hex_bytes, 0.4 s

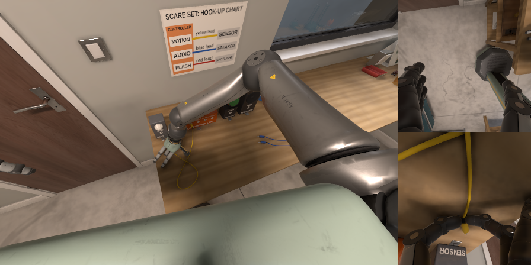R -149 659 339, -26 96 10, -56 -7 -82, 5, tips 0 -13 129, 23 99 132, 0 9 132, -23 103 129. L -503 324 97, 0 100 0, 99 0 17, 126, tips 0 76 145, 23 -74 147, 0 -74 147, -23 -74 147. Base. Head -10 55. Camera 661, 0 82 57, 100 0 0

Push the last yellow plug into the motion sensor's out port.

800800800800800800FFF8008C575180079585A8006CA6CF8007AA848800800800800800800000800800800800800800800800800800800800800800800800800
